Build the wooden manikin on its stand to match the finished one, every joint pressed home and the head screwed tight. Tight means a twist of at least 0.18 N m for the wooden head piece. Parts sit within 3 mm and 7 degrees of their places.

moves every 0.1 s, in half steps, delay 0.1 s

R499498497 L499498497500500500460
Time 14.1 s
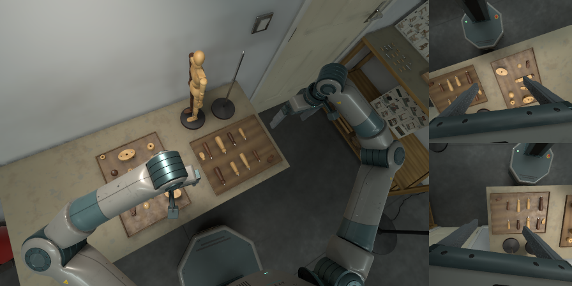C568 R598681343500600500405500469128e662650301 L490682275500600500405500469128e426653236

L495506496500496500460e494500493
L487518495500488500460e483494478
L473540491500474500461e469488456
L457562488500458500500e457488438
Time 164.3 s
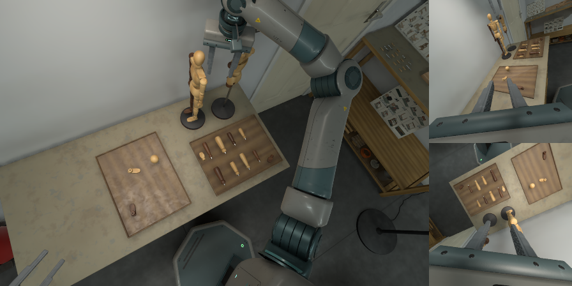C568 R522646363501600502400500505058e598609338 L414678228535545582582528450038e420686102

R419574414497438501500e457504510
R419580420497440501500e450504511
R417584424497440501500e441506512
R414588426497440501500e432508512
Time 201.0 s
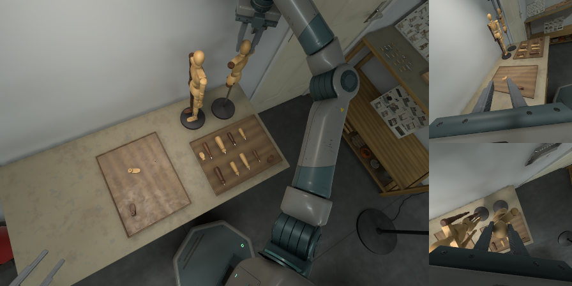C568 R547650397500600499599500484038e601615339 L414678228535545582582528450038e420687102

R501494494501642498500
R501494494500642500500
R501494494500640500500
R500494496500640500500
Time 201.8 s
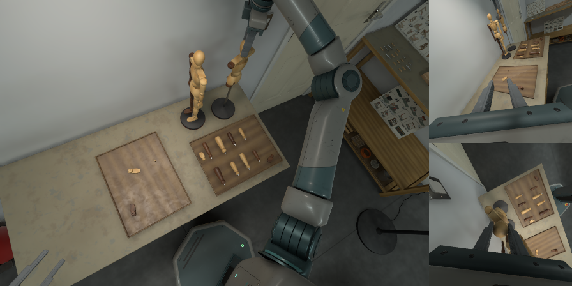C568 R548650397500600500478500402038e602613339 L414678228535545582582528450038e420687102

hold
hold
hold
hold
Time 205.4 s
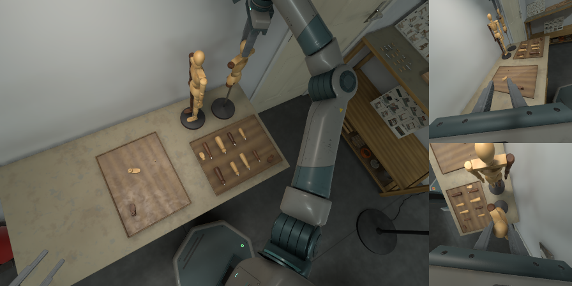C568 R548650397500600500501500600038e601616340 L414678228535545582582528450038e420687102

R502496494500632500500e496494498
R502496494500632500500
R502496494500634500500
R502496494500634500500
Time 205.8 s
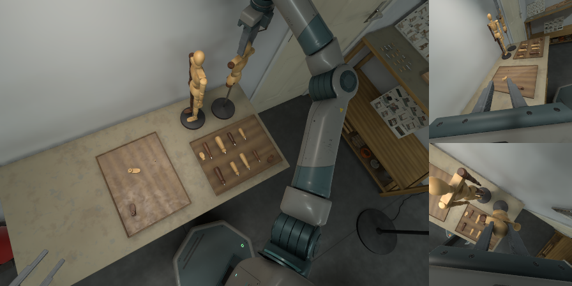C568 R548650397500600500570500571038e601615339 L414678229535545582582528450038e420687102

R500496496500632500500e494490498
R501496494500632500500
R501496494500632500500
R501496494501632498500
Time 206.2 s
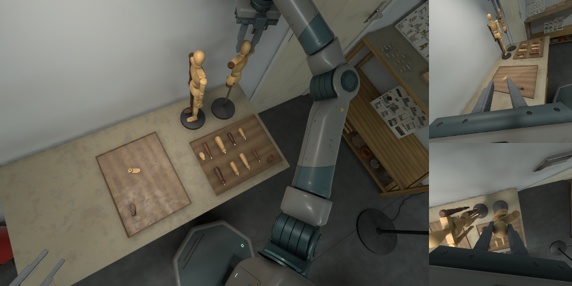C568 R547650397500600500600500502038e601615339 L414678229535545582582528450038e420687102

R501496494500632500500
R501496494500632500500
R501496494500632500500e494490499
R500496496500628500500
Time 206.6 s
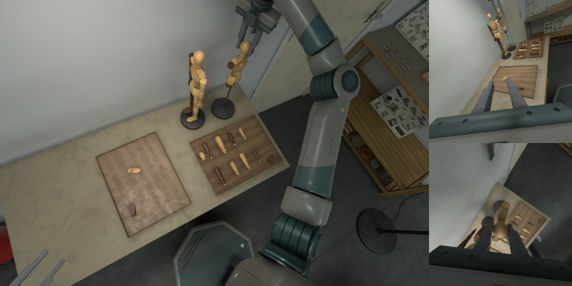C568 R548650397500600500573500432038e602615339 L414678229535545582582528450038e420687102

R498496495500604500500
R500496496500462500500
hold
hold
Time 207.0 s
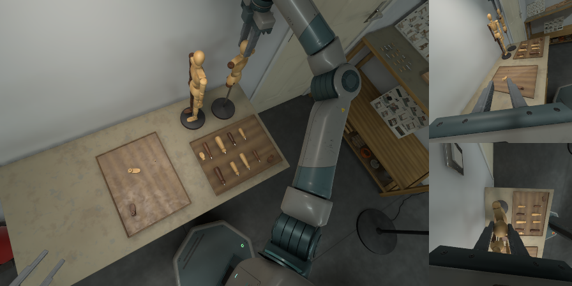C568 R547650397500600500543500410038e602614339 L414678228535545582582528450038e420687102

hold
hold
R503496499500508500490
R503496499500522500500
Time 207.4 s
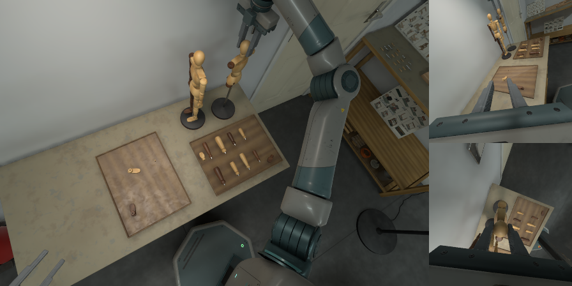C568 R547650397500600500564500423038e602615339 L414678228535545582582528450038e420687102

R503496499500530500500
R502496496500534500500
R502496496500536500500
R503496497500534500500
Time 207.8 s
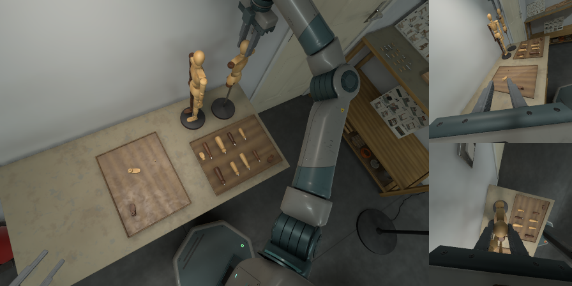C568 R547650397500600500551500414037e602615339 L414678228535545582582528450038e420687102

R503496497500526500500
hold
hold
hold
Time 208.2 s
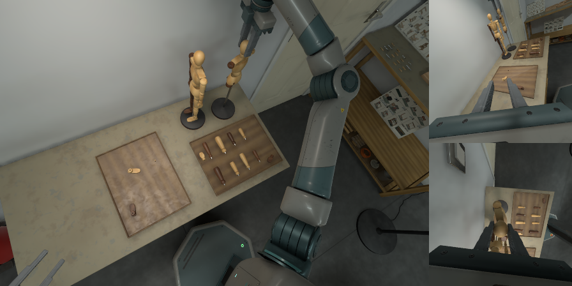C568 R547650397500600500540500408037e602615339 L414678228535545582582528450038e420687102

hold
R503496497500510500500
R503498497500518500500
R503498497500524500500
R502496496501524498500
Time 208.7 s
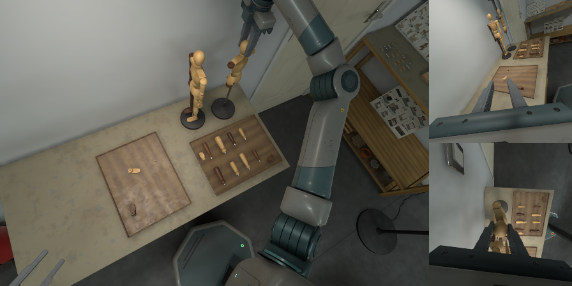C568 R547650397500600500536500407037e602615339 L414678228535545582582528450038e420687102

R502496496501526498500
R502496496500524500500
R502496496500518500500
hold
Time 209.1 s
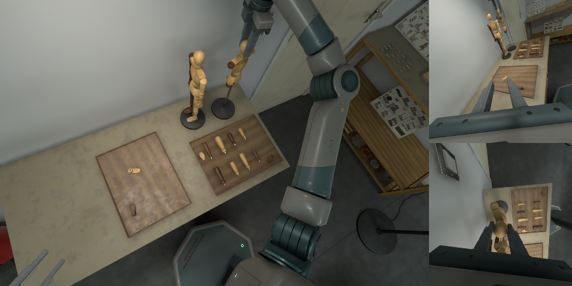C568 R548650397500600500523500403037e602615339 L414678228535545582582528450038e420687102

R502496496500506500500
hold
hold
hold
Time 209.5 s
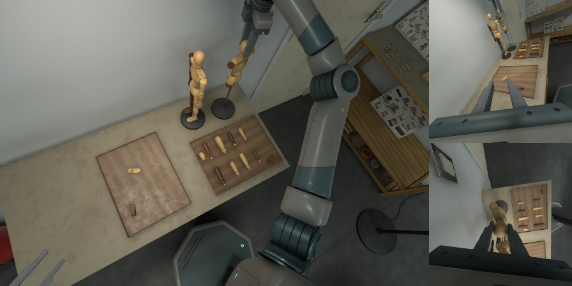C568 R548650397500600500519500402037e602615339 L414678228535545582582528450038e420687102

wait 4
R502496496500512500500
R502494496500520500500
R502494496500520500500
hold
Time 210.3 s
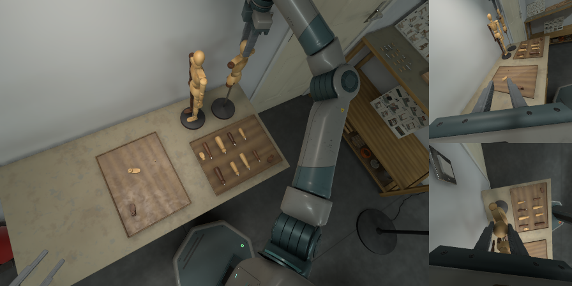C568 R548650397500600500515500401037e602615339 L414678228535545582582528450038e420687102

hold
hold
hold
hold
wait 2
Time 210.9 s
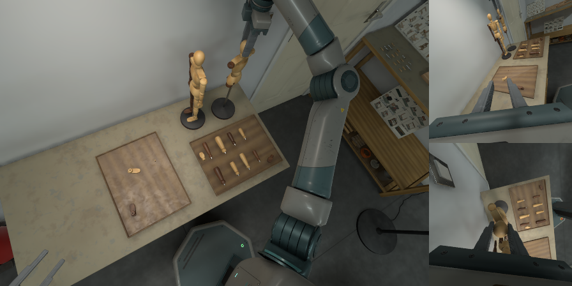C568 R548650397500600500510500401037e602615339 L414678228535545582582528450038e420687102

hold
R502494496500502500517
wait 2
R502496496
hold
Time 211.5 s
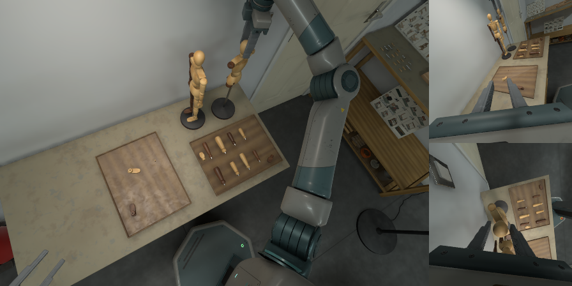C568 R548649397500600500509500400054e601614339 L414678228535545582582528450038e420687102

hold
hold
hold
R502500496
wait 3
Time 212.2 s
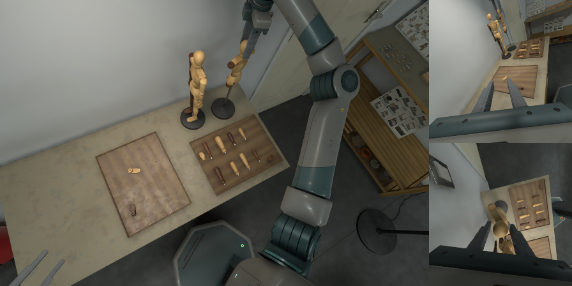C568 R548650397500600500509500400054e601615339 L414678228535545582582528450038e420687102

hold
R502488496
R500474496
R500448496
R499426491502498501500e470450489
R493414475503488499500e476442481
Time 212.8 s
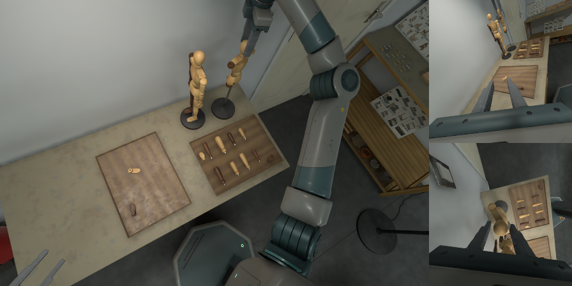C568 R548646397500600500509500400054e600613339 L414678229535545582582528450038e420687102

R487418453503478499500e491440475
R479444426504460500500e518462479
R473478406504446500500e539490484
R470520398504434500500e549524497
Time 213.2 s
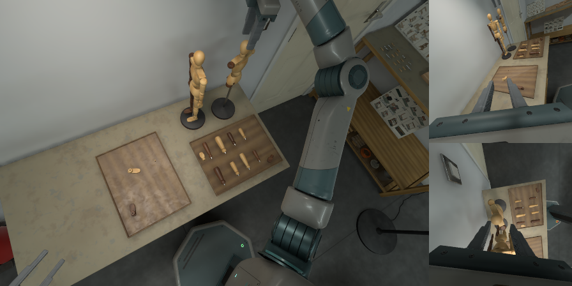C568 R546634391500600501521501402054e599604335 L414678228535545582582528450038e420687102

R468556402503428497500e545556511
R467586408503426497500e538572518
R468604417501428498500
R474616424501430498500
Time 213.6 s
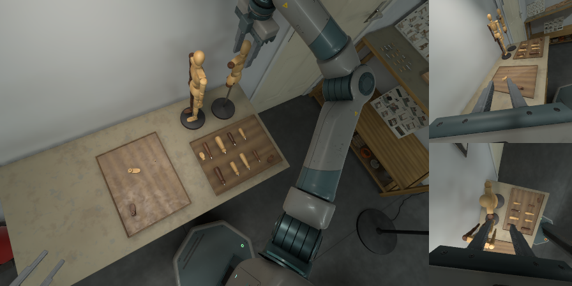C568 R540640375500600505557504418054e608611336 L414678228535545582582528450038e420687102

R480620430501434498500
R485624437501436498500
R491628444498438499500
R497632451498440499500
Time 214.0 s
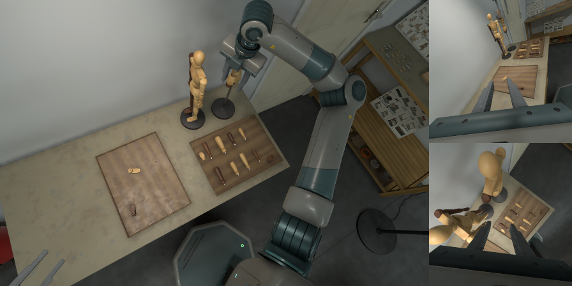C568 R536660364500600507584504446054e613623338 L414678228535545582582528450038e420687103

R504634456498442499500
R506632459501442498500
R506632461501442498500
R507634464500444500500
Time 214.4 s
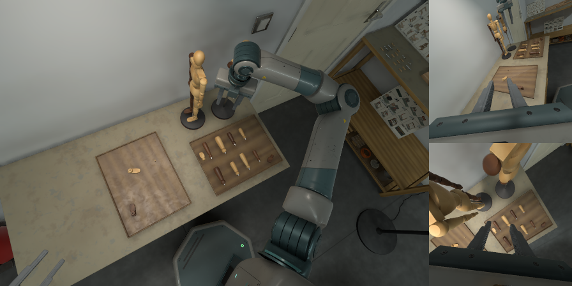C568 R536683356499600506598502478054e619636338 L414678228535545582582528450038e420687102

R510636467498446499500
R511636468498446499500
R511636470498446499500
R511636474500448500500
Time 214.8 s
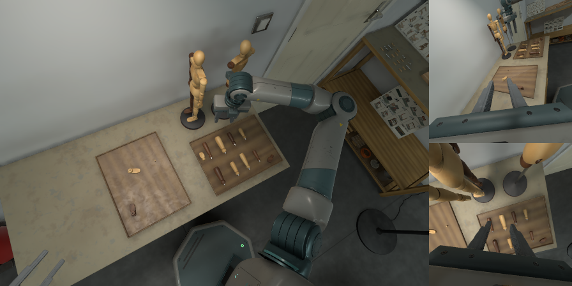C568 R537706351498600506599501511054e623645337 L414678228535545582582528450038e420687102

R511634479500450500500
R513626486500458500500
R510612491500466500500
R509586495500478500500
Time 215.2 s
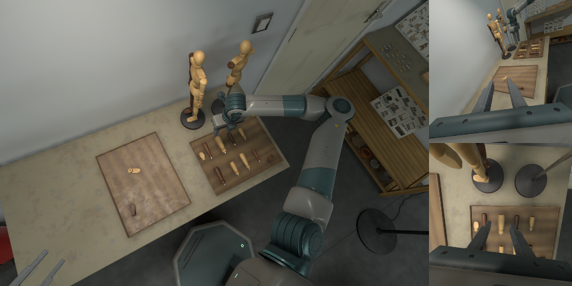C568 R539729347498600505592500539054e625649337 L414678228535545582582528450038e420687103

R503560497
R502532496
hold
hold
